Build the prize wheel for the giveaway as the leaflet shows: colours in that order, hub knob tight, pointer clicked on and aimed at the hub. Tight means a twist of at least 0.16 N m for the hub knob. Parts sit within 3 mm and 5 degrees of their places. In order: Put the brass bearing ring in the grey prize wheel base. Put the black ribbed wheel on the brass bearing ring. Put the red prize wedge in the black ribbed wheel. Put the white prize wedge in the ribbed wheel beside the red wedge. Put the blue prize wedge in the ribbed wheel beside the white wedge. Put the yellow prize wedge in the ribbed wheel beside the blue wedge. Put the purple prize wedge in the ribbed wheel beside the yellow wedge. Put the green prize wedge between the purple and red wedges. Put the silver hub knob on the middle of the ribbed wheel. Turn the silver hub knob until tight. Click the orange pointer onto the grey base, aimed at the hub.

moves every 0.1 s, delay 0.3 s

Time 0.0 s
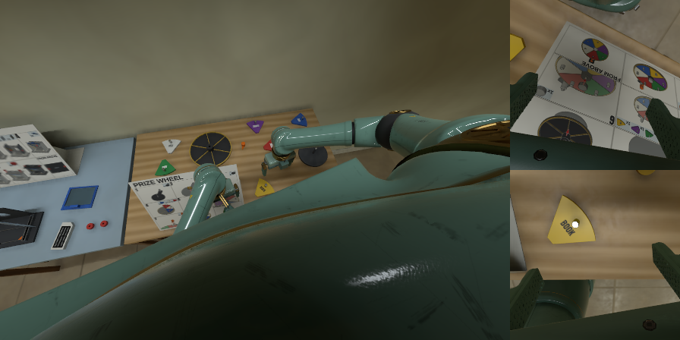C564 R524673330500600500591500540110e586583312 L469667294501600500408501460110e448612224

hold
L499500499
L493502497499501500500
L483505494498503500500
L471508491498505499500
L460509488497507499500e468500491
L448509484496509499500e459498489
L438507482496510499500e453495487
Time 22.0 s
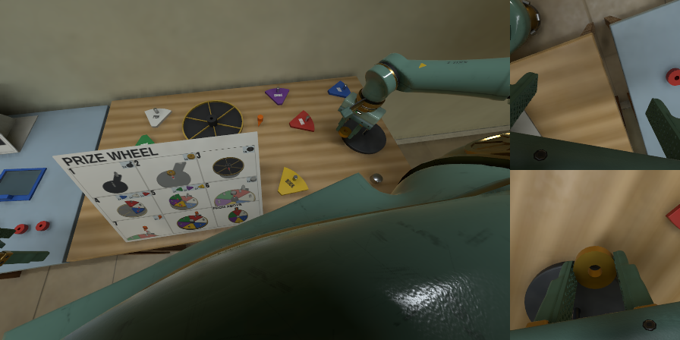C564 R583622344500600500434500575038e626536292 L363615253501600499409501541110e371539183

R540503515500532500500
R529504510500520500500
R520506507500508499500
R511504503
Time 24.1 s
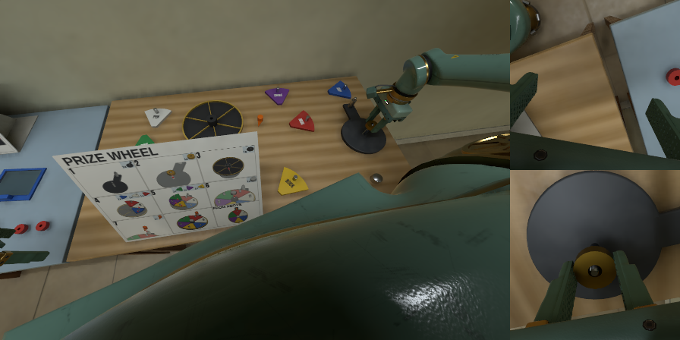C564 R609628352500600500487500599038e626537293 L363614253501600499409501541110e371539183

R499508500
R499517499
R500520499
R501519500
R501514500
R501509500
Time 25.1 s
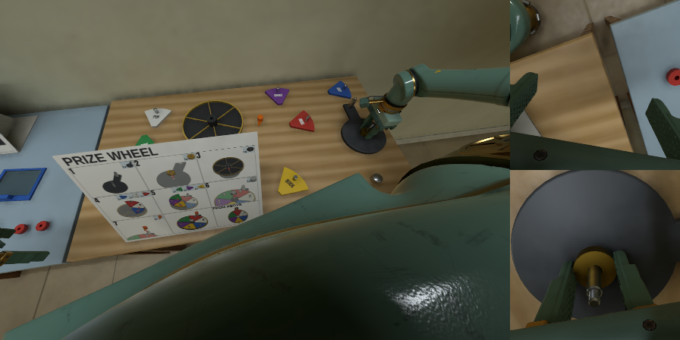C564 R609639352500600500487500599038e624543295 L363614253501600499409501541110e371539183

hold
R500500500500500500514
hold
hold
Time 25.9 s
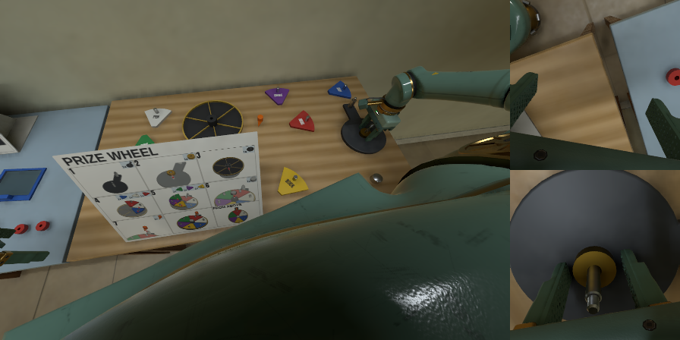C564 R609640352500600500487500599052e624544295 L363614253501600499409501541110e371539183

R485453501
R474456501500493500500
R465472501501480498500
R455487502501471497500
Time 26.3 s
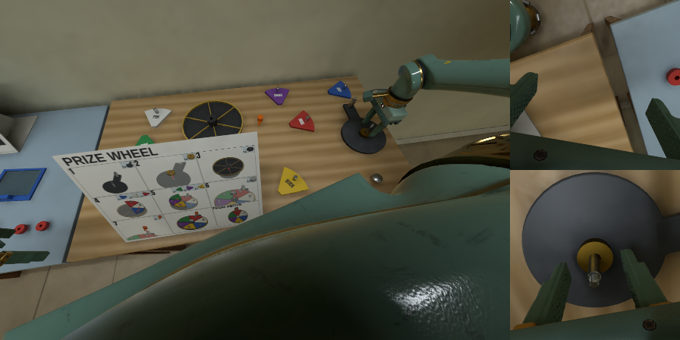C564 R606626353500600500487500599052e625537293 L363614253501600499409501541110e371539183

R444495505501467497500
R437498507501467497500
R434499507502467497500e477533527
R434500507503468497512e472529529
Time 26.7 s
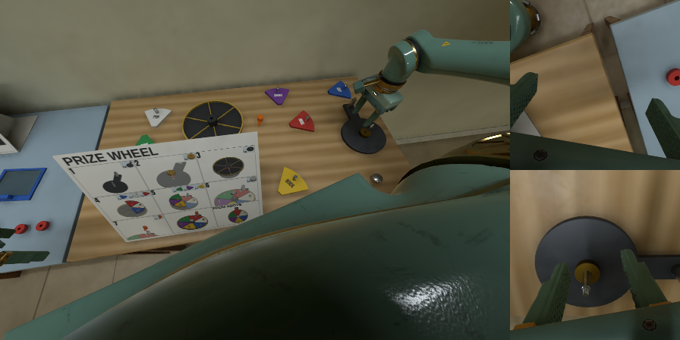C564 R588618354503600502452500588052e624540296 L363614253501600499409501541110e371539184

R435501507503468498500
R436501506503467498500
R436500507504467499500
R435500506504468499500
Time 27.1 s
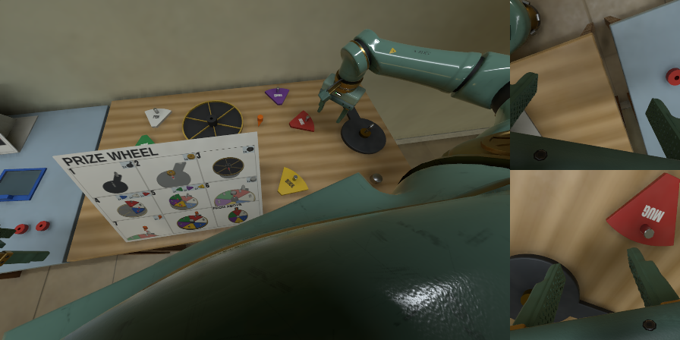C564 R560619357505600508417500556064e612554308 L363615253501600499409501541110e371539184

R433502505504468500500
R432504506504468500500
R434504507504468501500
R435503508504467501500
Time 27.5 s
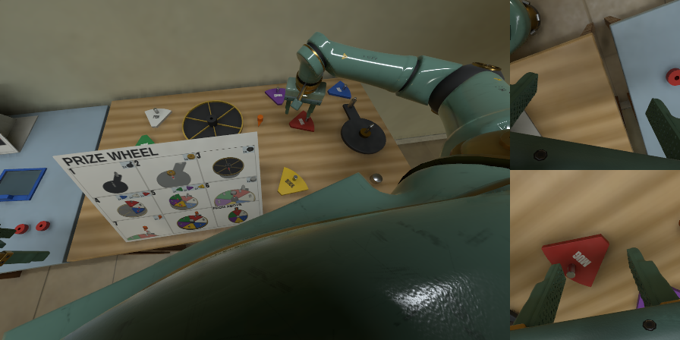C564 R532619360502599515401500510064e595561319 L363615253501600499409501541110e371539184

R437502507504468502500
R436502507504468502500
R435502508503468503500
R435501509503467504500
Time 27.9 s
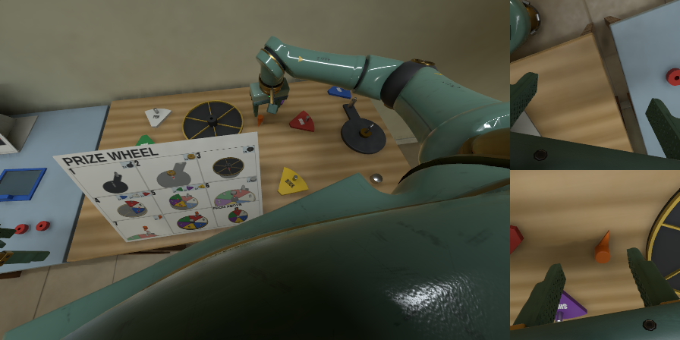C564 R501621364492598519409501458064e575564327 L363615253501600499409501541110e371539183

R437500507503466504500
R443502504503467504500
R452505503502472504500
R462512502501481503500
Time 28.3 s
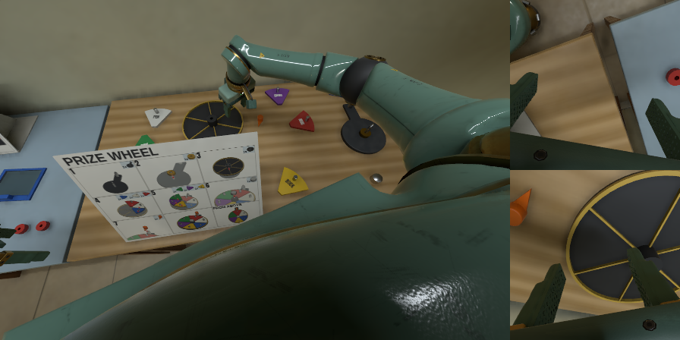C564 R473621367480597515441500420064e553563329 L363615253501600499409501541110e371539183

R472517503501491502500
R483516502
R494509501
R500503501
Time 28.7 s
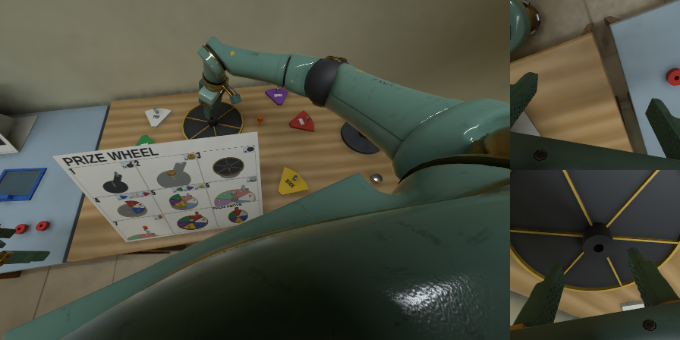C564 R459626368474596511462500408064e536564326 L363615253501600499409501541110e371539183

hold
hold
hold
R501507500
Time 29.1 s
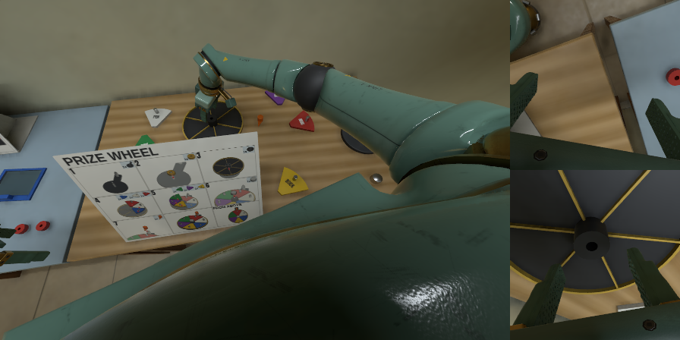C564 R457628369473596511461500408064e533564325 L363615253501600499409501541110e371539183

R501516500
R501522499
R501521499
R500515499
R500508500
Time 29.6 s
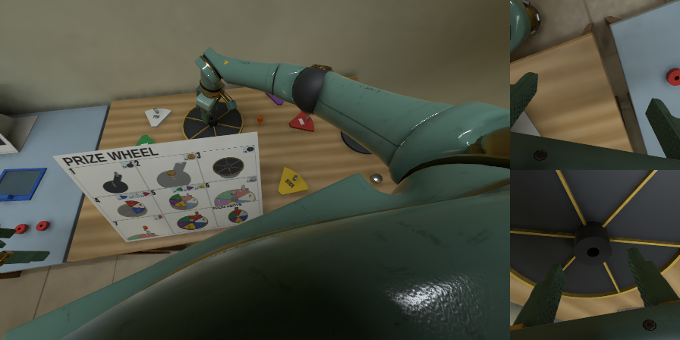C564 R457633369473596511461500408064e532567324 L363615253501600499409501541110e371539183

hold
R500500499
R500499499500500500463
hold
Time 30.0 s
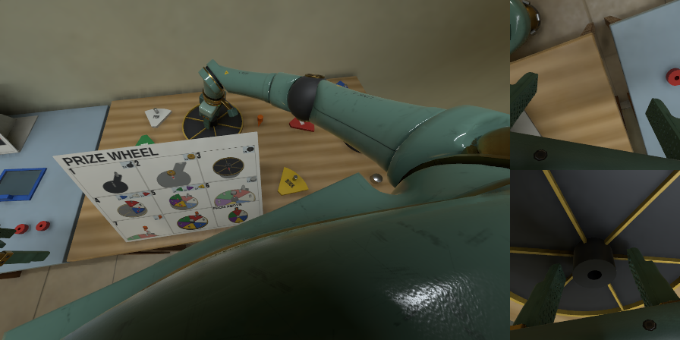C564 R457638369473596511461500408064e530569322 L363615253501600499409501541110e371539183

hold
hold
hold
hold
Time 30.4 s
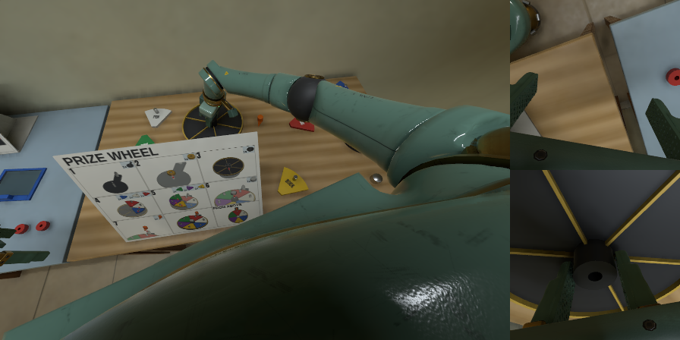C564 R457638368473596511461500408039e530569322 L363615253501600499409501541110e371539183

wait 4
R501485500
R504470500
R514454501
R528448499
R544454496500497501500e557486516
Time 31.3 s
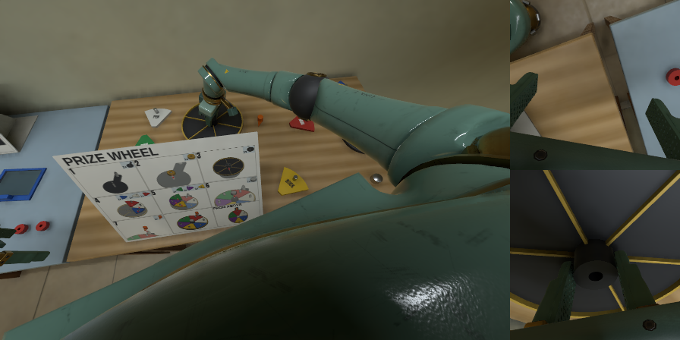C564 R458633368474596511461500408040e533566324 L363615253501600499409501541110e371539183

R556468493499495501500
R563483492499494500500
R565491493499495499500
R567497493500495499500
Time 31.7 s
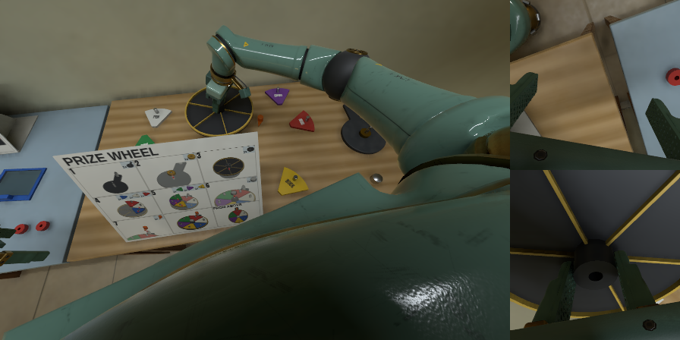C564 R474615367472595511465500406040e555561330 L363615253501600499409501541110e371539183

R568498495500495500500
R567499494499495500500
R566499493499495500500
R567499492500495500500
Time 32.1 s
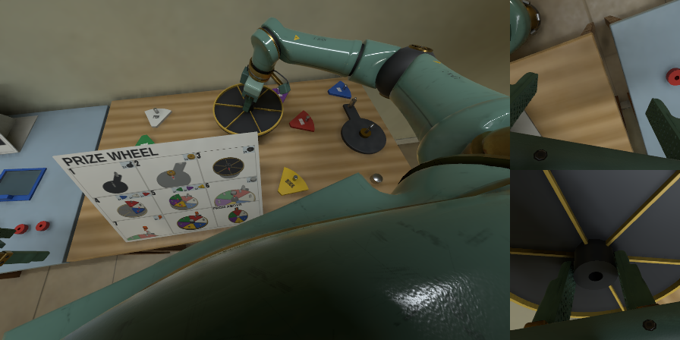C564 R502614364472596509472501404040e582558326 L363615253501600499409501541110e371539183

R568498492500496500500
R568498492500496499500
R568498491500495499500
R567498491500495500500
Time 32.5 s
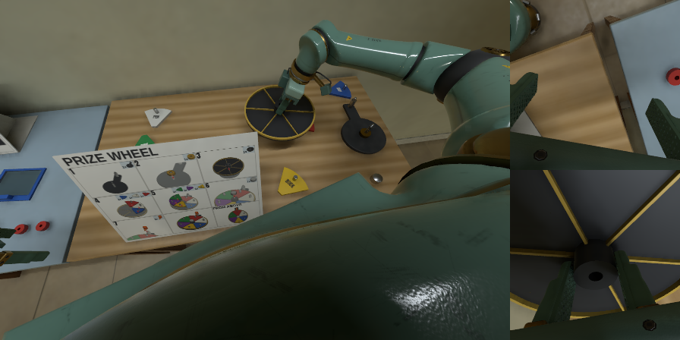C564 R529614361471595506479500402040e604553316 L363615253501600499409501541110e371539183

R566498491500496500500
R566497492500496499500
R567497494500495499500
R567498496500495500500
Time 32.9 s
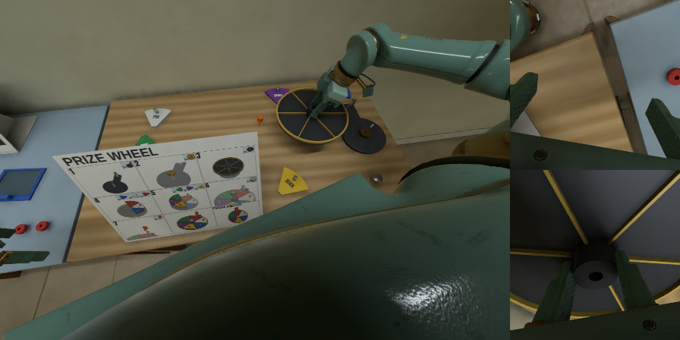C564 R557614357471596504487500401040e620543301 L363615253501600499409501541110e371539183

R567500496500496500500
R566500494500495499500
R562500492500494499500
R549503493
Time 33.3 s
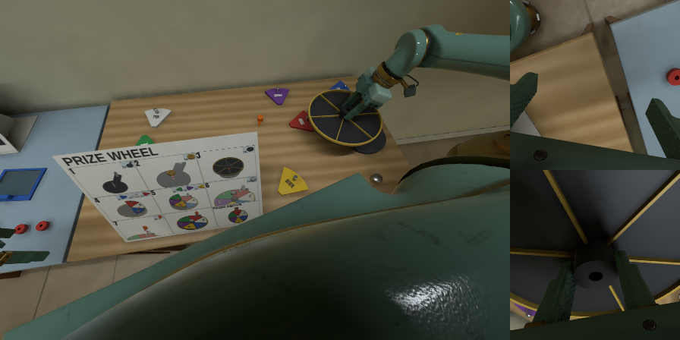C564 R585614355470595502494500400040e626534291 L363615253501600499409501541110e371539183

R534506496
R517505498
hold
hold
